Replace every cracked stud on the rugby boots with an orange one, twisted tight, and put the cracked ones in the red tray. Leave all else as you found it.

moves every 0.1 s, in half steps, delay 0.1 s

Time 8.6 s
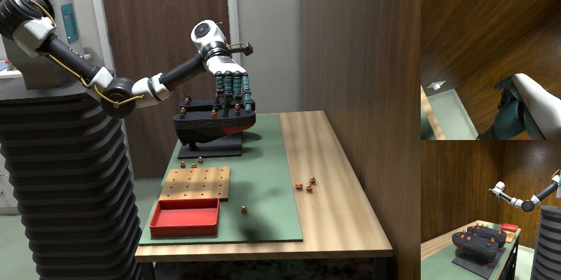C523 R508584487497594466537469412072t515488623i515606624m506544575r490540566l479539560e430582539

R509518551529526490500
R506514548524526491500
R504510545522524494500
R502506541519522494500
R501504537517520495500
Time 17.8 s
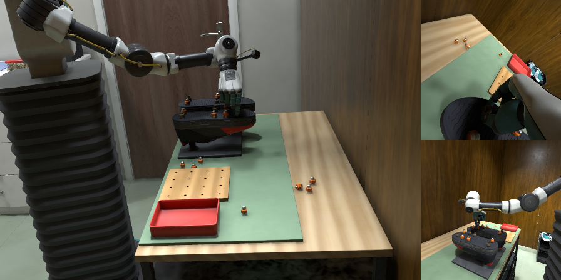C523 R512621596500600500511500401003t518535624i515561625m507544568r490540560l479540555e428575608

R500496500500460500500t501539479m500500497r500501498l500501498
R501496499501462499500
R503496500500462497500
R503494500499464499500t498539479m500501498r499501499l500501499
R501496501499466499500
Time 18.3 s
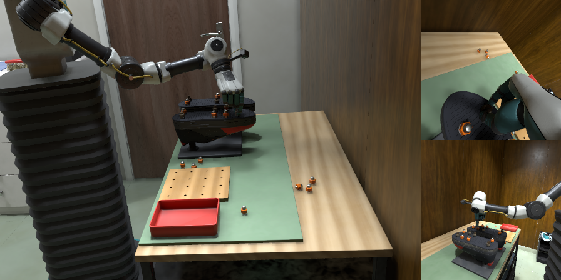C523 R512621595500600500545500411002t521535624i515561625m507544564r491541558l479541552e421583606

R503496500501468499500
R501496501501476499500t497539479i508463478r500501499l500500499
hold
R501496501499496499500
hold
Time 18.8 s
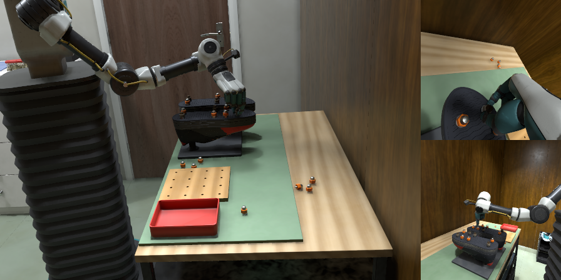C523 R512620596500600500561500421003t516535624i515561625m507545563r490542556l478542551e418586605

hold
R499496499500478500500t504536482i507465481r500501499
R499496499500452500500t506530486i505470485
R497496500500432500500t508527489i504474488
R497496500500422500500t508524490i503477490
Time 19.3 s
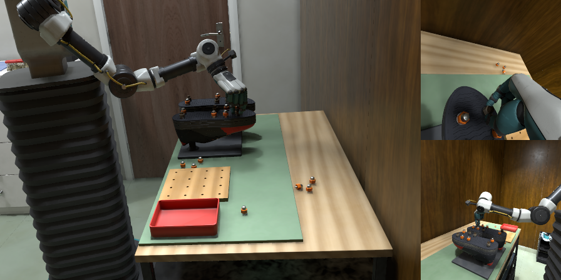C523 R512620596500600500574500433003t509535624i517560625m507545563r490543556l478542551e416589603

R497496500500416500500t508522492i502479492
R499496501500414500500t508521492i500481492
R499496501500414500500t508517495i499485494
R499496501500414500500i500485494
R499496501503414500500
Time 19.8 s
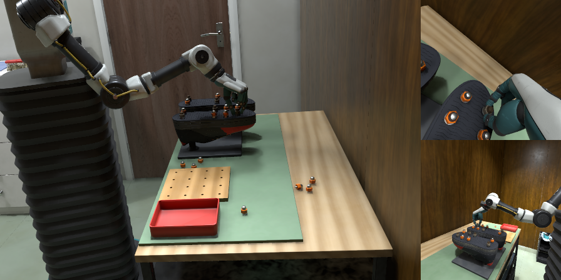C523 R512620595500600499600500507004t513533624i517561625m507545563r490543555l478542551e413594589

R498496504503414500500
R498496504501414501500
R498498504500414500500
R498496504503414500500
R498496504503416500500
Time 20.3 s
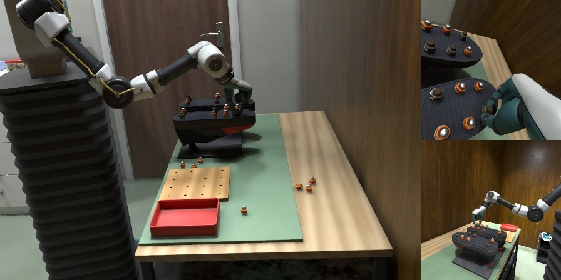C523 R513620595500600499566501575005t516533625i516561625m507545563r490543555l478542551e423587576

R497498503501416501500
R496496504500418500500t500518494
R496496504500426500500
R496494504500438500500
R497492503500452500500
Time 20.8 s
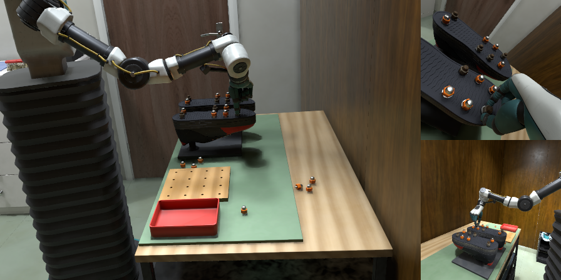C523 R513620595500600500505500600005t516533625i516561625m507545563r490543555l478542551e436573577

R497490503500464500500
R497490503500480500500
R496492501499492499500
hold
hold
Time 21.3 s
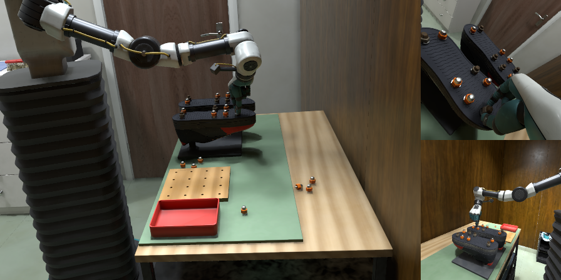C523 R513619596500600500477500597005t515533625i516561625m507545563r490543555l478542551e444561580

hold
R496474496500508500500
R494454484500518500500
R486458458500534500500
R480474437500548500500
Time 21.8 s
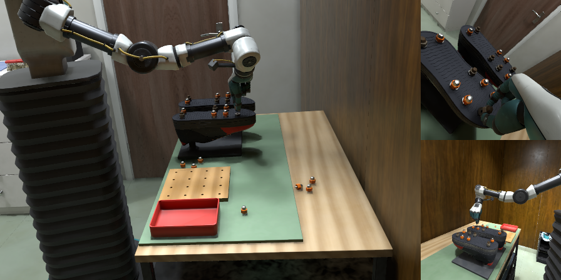C523 R512615594500600500483500599005t515533625i516561625m507545563r490543555l478542551e441565578

R474484421500558500500
R473490408500568500500
R471494400500574500500
R469494398501576499500
R469496398501576499500
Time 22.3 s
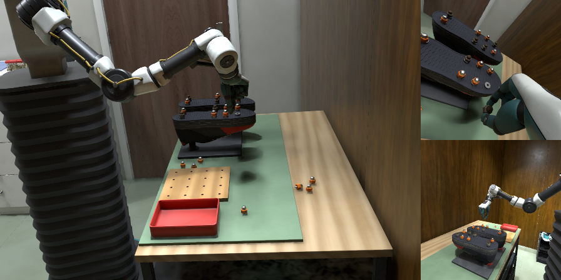C523 R506611570500600499544501590005t515533625i516561625m507545563r490543555l478542551e418582548

R471496400500576500500
R471496400500576500500
R473496400500576500500
R472496398500576500500
R472496398501574499500
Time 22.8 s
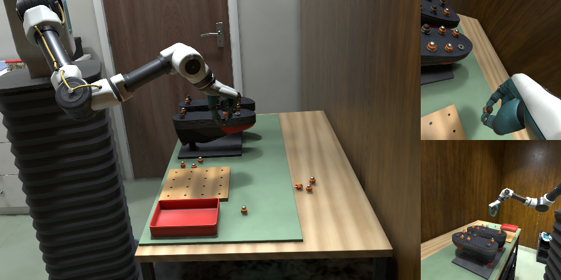C523 R498611542500600500591500541005t515533625i516561625m507545563r490543555l478542551e397575522

R472496398500576500500
R472496401500576500500
R472496401500576500500
R473498400500576500500
R475508401500576500500
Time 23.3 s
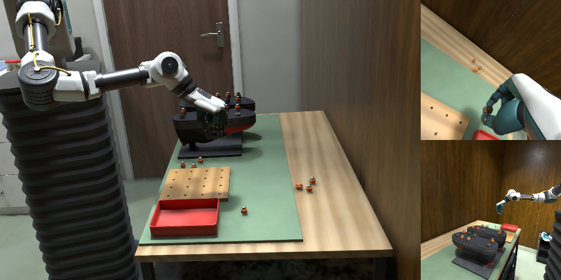C523 R492610518500600500598500481005t515533625i516561625m507545563r490543555l478542551e387560509

R475522404500576500500
R476540411500578500500
R481564425500578500500
R484584447500578500500
R490600471499578501500
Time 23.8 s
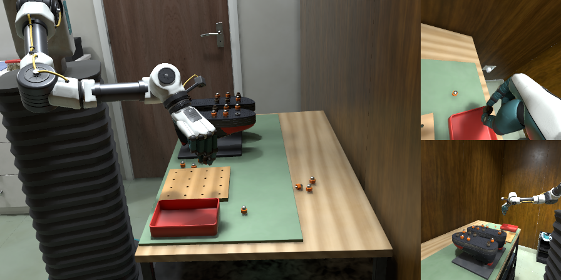C523 R486618493501600501564500423005t515533625i516561625m507545563r490543555l478542551e387567513

R495602491499574501500
R500598506499568501500
R501590510499558501500
R501576513500536500500
R499562511
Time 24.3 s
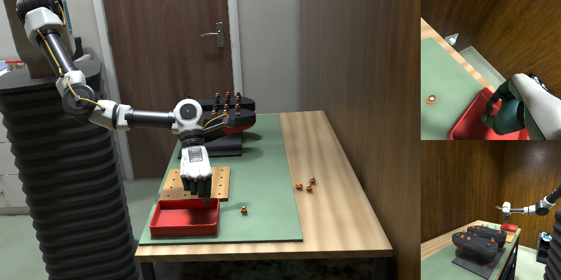C523 R484646488500600500502500400005t515533625i516561625m507545563r490543555l478542551e408586541

R498540507
R500518506
R500502506500500500500
hold
R497496503
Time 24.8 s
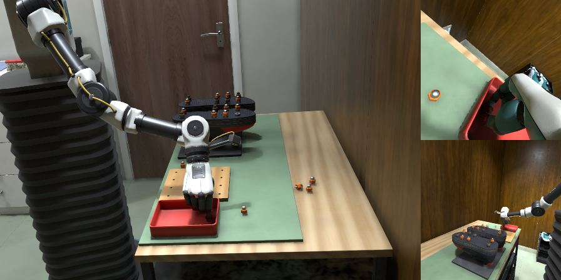C523 R484654489500600500499500400005t515533625i516561625m507545563r490543555l478542551e411586545

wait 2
Rt500509497i501492497
R499494501t501500500i500499500
R499492501t500498500i500502500
R499488501t500496500i500504500
R497470503t500496500i500504500
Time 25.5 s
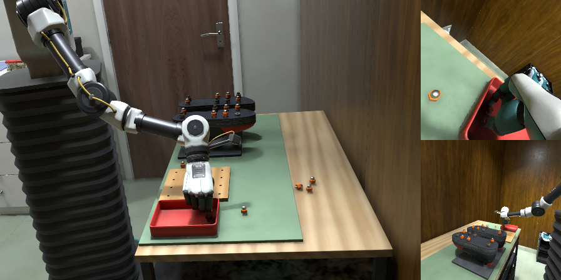C523 R484653489500600500499500400009t515531625i515564625m507545563r490543555l478542551e410586544

R496452504500498500500
R485450516500484500500t500497500i499500500m500499505r500498504l500499504
R470454530500470500500m500499506r500499503l500499503
R463460539500462500500m500499504r500498507l501498506
R457464548500456500500i500500501m500498504r500499504l501500503
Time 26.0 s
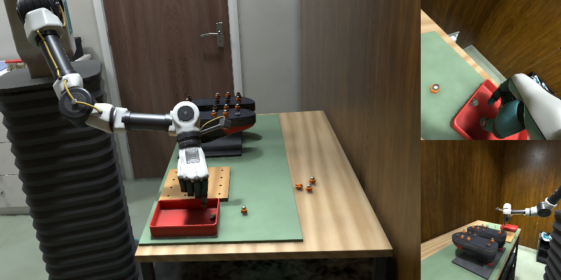C523 R480642494501600499517499402013t515527625i515566625m507544568r490541560l478540555e395587534

R445472561501446501500t500500499i500501500m500498504l500500503
R436478575501438501500t500501500r500500502l500500502
R432480586501430501500m500500502r500500502
R435480598501426501500m500501502r500500502
R447480608501424501500i500499500r500500502l501500501
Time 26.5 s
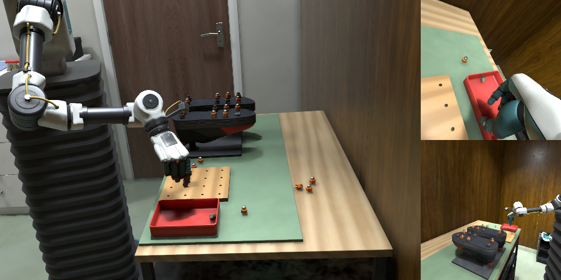C523 R466637511500600499563499422012t515527625i515567625m507542572r490541564l478540558e372579519

R462480616503424500500i500499500
R485482620503424500500m499501501
R504482621501426501500l500499501
R523482620501424501500
R534480615501424501500
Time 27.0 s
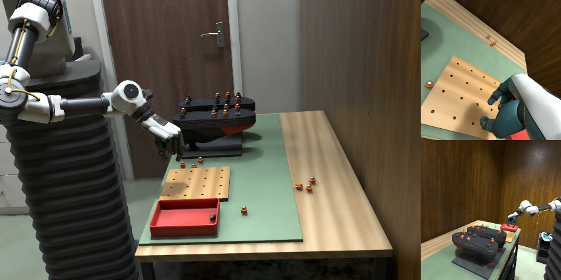C523 R460632541500600499598500479012t515528625i515567625m506543574r490540566l479539559e362572514

R542482611501426499500
R541482604501432499500
R533486584501446499500
R523490558500462500500
R513494532501480501500
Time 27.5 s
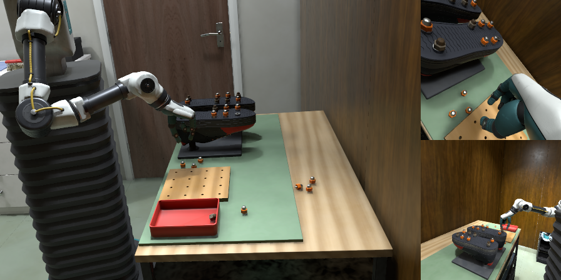C523 R469628567500600499592500538012t515528625i515567625m506543574r490540566l479539560e371592534

R505496514503492500500
R501498504
R501498501500500500500
hold
R501496504
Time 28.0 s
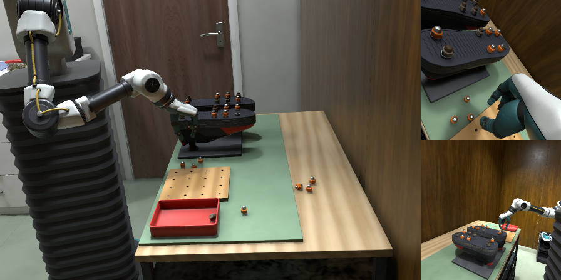C523 R469628568500600500591500542012t515528625i515567625m506543574r490540566l479539560e372593535

hold
B501499507
B504498522
B507496534
B507496535
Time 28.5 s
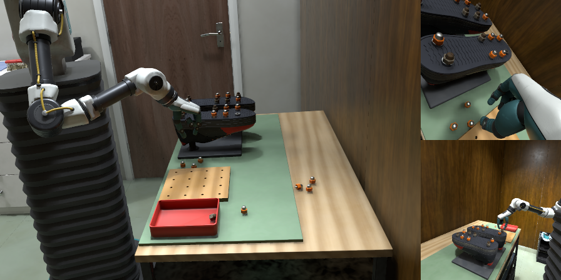C523 R474627574500600500588500547012t515528625i515567625m506543574r490540566l479539560e380593536

B504497524
hold
hold
hold
hold
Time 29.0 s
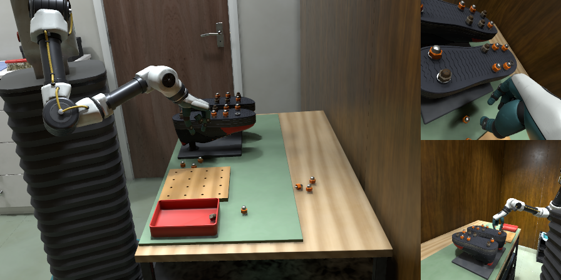C523 R477628579500600500586500551012t515528625i515567625m506543574r490540566l479539560e384593537

hold
hold
hold
hold
hold
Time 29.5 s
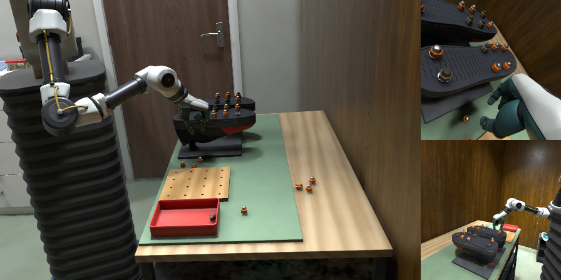C523 R478628579500600500586500550012t515528625i515567625m506543574r490540566l479539560e384593537

R499524501
R499554501
R499570501
R499566501
R499546501
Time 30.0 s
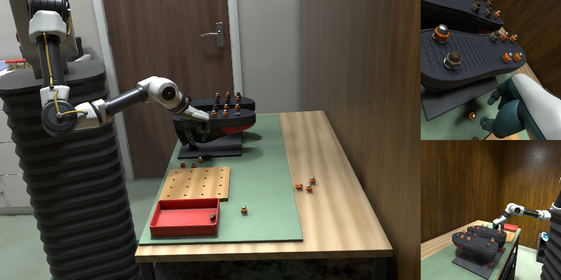C523 R477639579500600500586500551012t515528625i515567625m506543574r490540566l479539560e382596541

R500522500
R501506501
hold
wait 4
R503498503
hold
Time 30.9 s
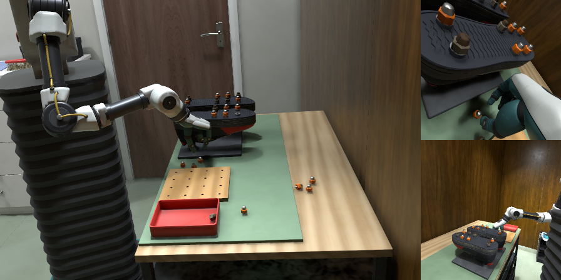C523 R478644579500600500586500550012t515528625i515567625m506543574r490540566l479539560e381598545

hold
hold
R497512503
R497526503
R497536503
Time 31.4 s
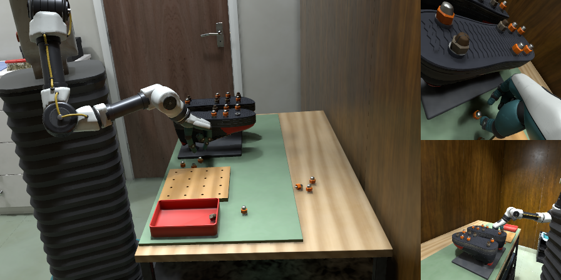C523 R478646579500600500586500550012t515528625i515567625m506543574r490540566l479539560e380598546

R500534503
R499530501
R499522501
R499512501
R500506503
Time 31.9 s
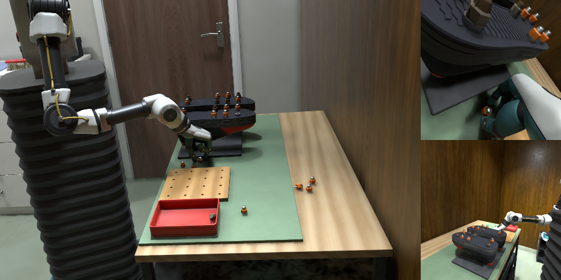C523 R477654579500600500586500550012t515528625i515567625m506543574r490540566l479539560e379600550

hold
hold
hold
Rt500506500i500496500
hold
Rt500506500i500495500
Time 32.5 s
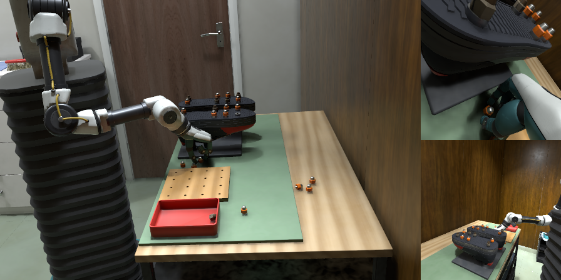C523 R477655579500600500586500550007t515532625i515564625m506543574r490540566l479539560e379600550

Rt500506500i500495500
Rt500504499i500497499
Rt501509497i501492497m500500498r500500498l500501498
Rt501514494i502487495m500500497r500500497l501500497
Ri502486496m500500497l501500497
